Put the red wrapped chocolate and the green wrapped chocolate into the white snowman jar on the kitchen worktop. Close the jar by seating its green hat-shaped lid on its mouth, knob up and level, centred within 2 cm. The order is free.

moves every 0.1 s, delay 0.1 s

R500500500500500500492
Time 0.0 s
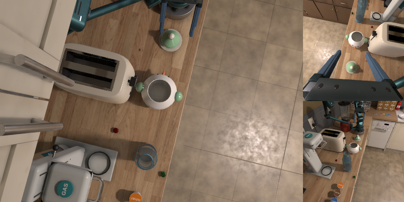C586 R517693317492580441401499513080

R499500495499500500500
R497501488498501500500
R494502474495503501500
R491503458492505501500
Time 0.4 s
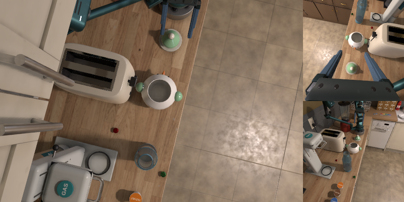C586 R517694314492579440401500513072

R488504443489506502500
R485504434487507503500
R484505430486507503500
R485505430485507503500
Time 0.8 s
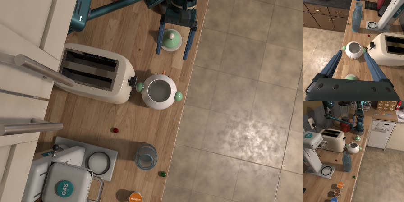C586 R513695297485572432402499521072

R487504435486506503500
R491504444488505502500
R493504453490503502500
R494503460492503502500
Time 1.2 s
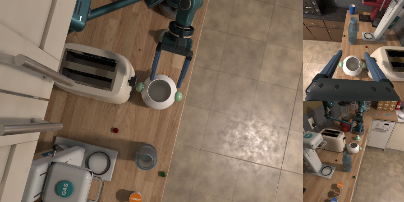C586 R508696276477561424404499528072

R494503462493503502500
R494503462492503502500
R491503454491504502500
R489503444489505503500
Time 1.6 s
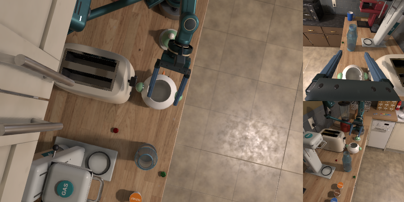C586 R506697264473554421405499532072

R487503435487506504500
R487503430486507505500
R488503433486506505500
R490502442488505504500
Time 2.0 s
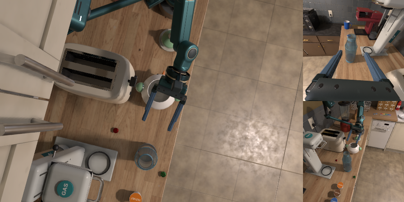C586 R502699244465543417408499538072

R493501456491504503500
R496500471494503502500
R498499484
hold
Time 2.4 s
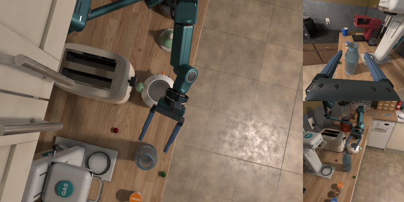C586 R499700230460534415410500543072

R500499497498500501500
hold
hold
R500500500500500500500
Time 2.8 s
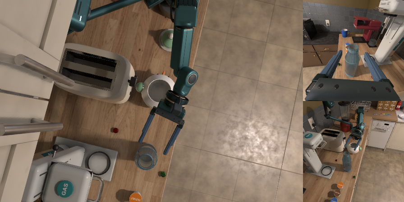C586 R499700229459532415410500543072

hold
hold
hold
R498501496
R496503491
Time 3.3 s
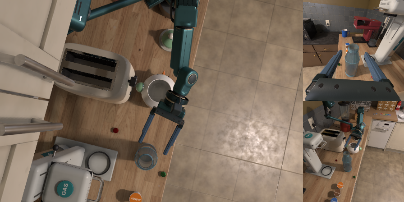C586 R499700229459532415410500543072

R492506483
R489509477
R487510474
R488510474
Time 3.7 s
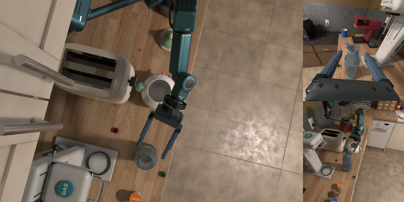C586 R497701225459533415410500543072

R490508478
R493506483
R496503489
R498502493
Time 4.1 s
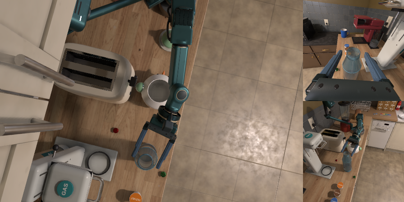C586 R493704217459533415410500543072

hold
hold
hold
hold
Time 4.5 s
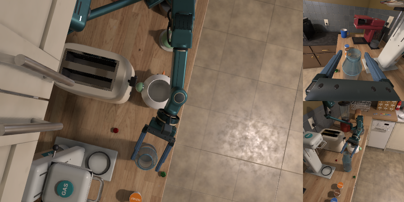C586 R493705216459533415410500543072

R500500500500500500460
R500500500500500500460
R500500500500500500460
R500500500500500500490
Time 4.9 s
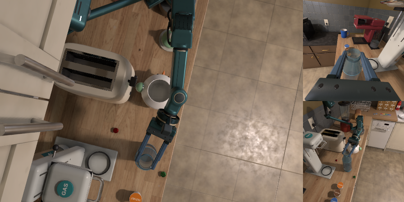C586 R493705216459532415410500543043

R500499500500500500490
R500497500500500500490
R500495501499500500500
R500492501
R500491501498500500500
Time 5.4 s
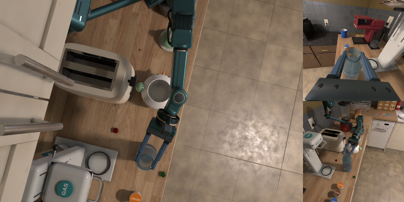C586 R493705216459533415410500543043

R501489501497500500500
R502489501496501499500
R503488502494501499500
R504488502492502499500
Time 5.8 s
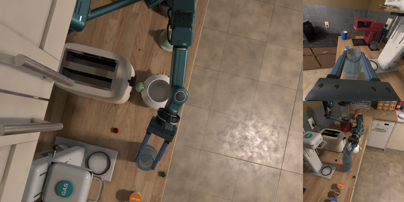C586 R493701216459530414410501543043

R505489502491502499500
R506490501491502499500
R505491501492501499500
R504493501494501499500
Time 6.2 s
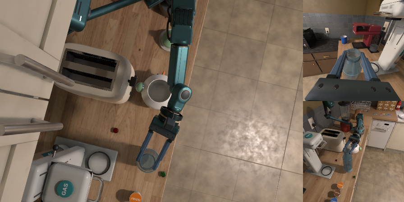C586 R494698217457523412411506545043

hold
hold
hold
hold
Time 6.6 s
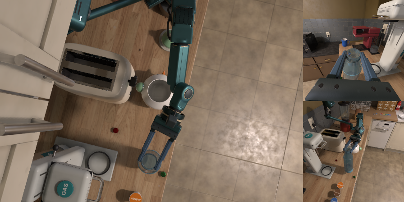C586 R495696217457519412411509545043

R502500499498499500500
R504499498496499500500
R506499496493498500500
R509499494491498499500
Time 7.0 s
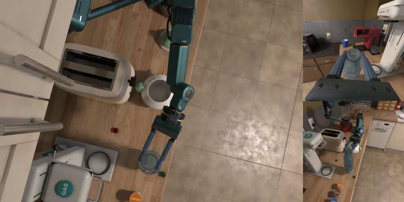C586 R496696217457516411411510545043

R512499493489497499500
R513499492488497499500
R513501492488497500500
R512502492488497500500
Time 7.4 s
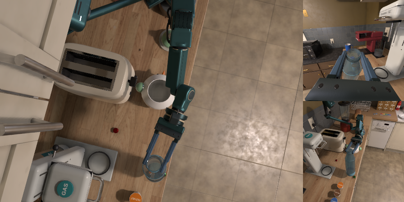C586 R500695214460506409410516540043

R513505492487496500500
R513507492487496500500
R513509491487497500500
R512509492488497500500
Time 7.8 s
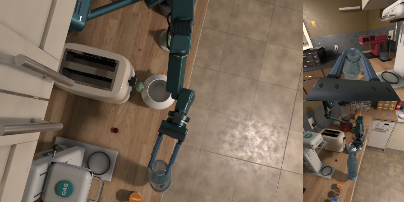C586 R503697212463494407409521535043

R510508493490498500500
R507506495493498500500
R505504497496499500500
hold
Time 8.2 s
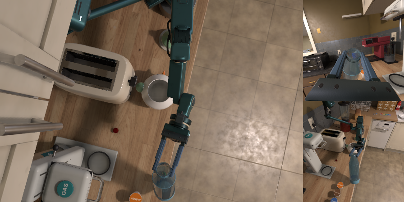C586 R507700210466483408408525530043

hold
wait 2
R500503500
R499506500
R499510500
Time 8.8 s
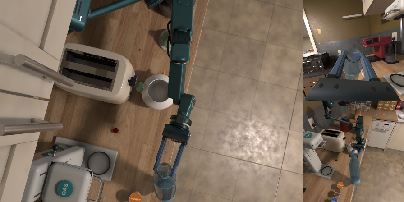C586 R507700209466482408408525529043

R499513501
R500513501
R500511501501500500500
R500507502502500500500
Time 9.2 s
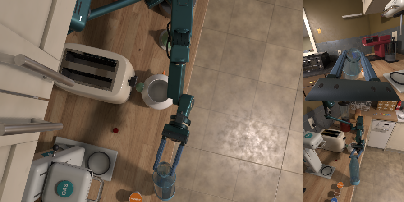C586 R507704210466482408408525529043

R500503504503500501500
R499500506504500501500
R499498508505500501500
R499497509505500500500
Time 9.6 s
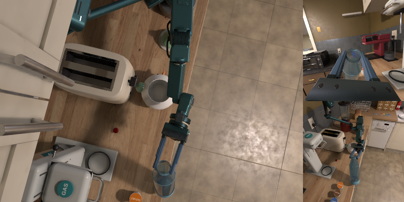C586 R507705211466484407408524530043

R499497510505501500500
R499497510505501500500
R499498509505501500500
R499498508504500500500
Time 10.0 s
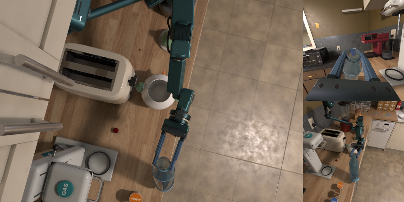C586 R507705213466489407408522531043

R499498506503500500500
hold
hold
hold
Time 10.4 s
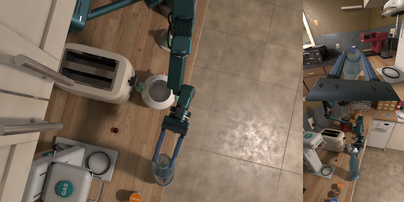C586 R506704216466494406408520533043

R500500500
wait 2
R500500501501500500500
R500499503502501500500
R499498506503501500500
R499498509505501500500
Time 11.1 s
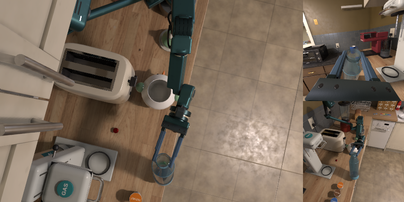C586 R506704216465495406408520533043

R499498511506501500500
R499498513506502500500
R499498513506502500500
R499499513506502501500
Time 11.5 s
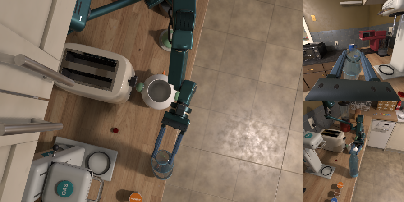C586 R506704219464500407408518535043

R499499513506501500500
R498499514505501500500
R498499514505502500500
R498499514505502500500
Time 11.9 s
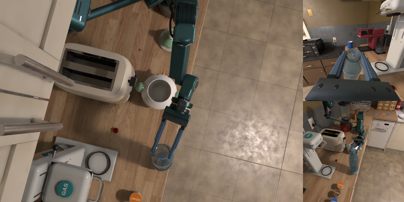C586 R506703224463507408409515538043

R499499511
R499499509503501500500
hold
hold
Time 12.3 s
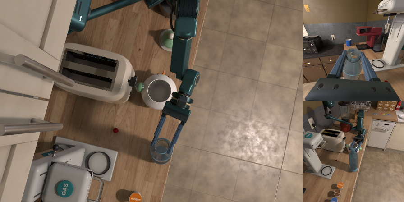C586 R505703228461511409409513540043

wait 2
R500500500
hold
R500499498
R499498494501500500500
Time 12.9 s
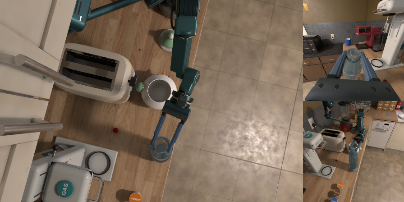C586 R505703228461512409410513541043

R498496490502500501500
R496495486503500501500
R494496484504500501500
R491497485505500500500
